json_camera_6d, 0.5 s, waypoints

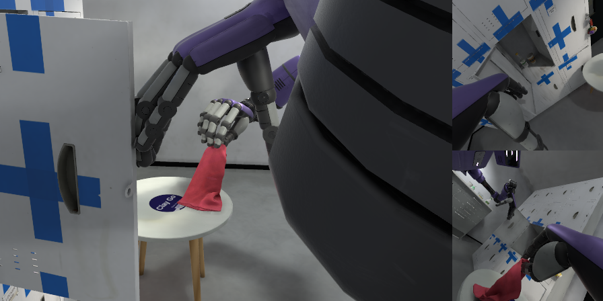R -30 -23 1301, -47 77 -43, -21 -57 -79, 0, tips 26 71 216, 36 96 220, 7 92 217, -22 90 213, -49 94 191. L -19 -4 592, -6 94 34, 100 4 6, 168, tips 26 18 216, 37 -182 218, 7 -183 219, -22 -184 213, -49 -181 180. Camera 1010, 6 -94 -33
{"right": {"position": [-0.030, -0.023, 1.301], "rotation": [0.858, 0.284, -0.429, -0.208, -0.572, -0.794], "gripper": 0.000, "thumb": [0.026, 0.071, 0.216], "index": [0.036, 0.096, 0.220], "middle": [0.007, 0.092, 0.217], "ring": [-0.022, 0.090, 0.213], "little": [-0.049, 0.094, 0.191]}, "left": {"position": [-0.019, -0.004, 0.592], "rotation": [-0.047, -0.338, 0.940, 0.997, 0.038, 0.064], "gripper": 0.168, "thumb": [0.026, 0.018, 0.216], "index": [0.037, -0.182, 0.218], "middle": [0.007, -0.183, 0.219], "ring": [-0.022, -0.184, 0.213], "little": [-0.049, -0.181, 0.180]}}

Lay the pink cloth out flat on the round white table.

{"right": {"position": [-0.048, -0.034, 1.304], "rotation": [0.895, 0.303, -0.328, -0.116, -0.552, -0.826], "gripper": 0.000, "thumb": [0.028, 0.083, 0.212], "index": [0.036, 0.087, 0.216], "middle": [0.007, 0.091, 0.217], "ring": [-0.022, 0.090, 0.213], "little": [-0.049, 0.095, 0.191]}, "left": {"position": [-0.019, -0.004, 0.592], "rotation": [-0.047, -0.337, 0.940, 0.997, 0.038, 0.064], "gripper": 0.168, "thumb": [0.026, 0.018, 0.216], "index": [0.037, -0.182, 0.218], "middle": [0.007, -0.183, 0.219], "ring": [-0.022, -0.184, 0.213], "little": [-0.049, -0.181, 0.180]}}
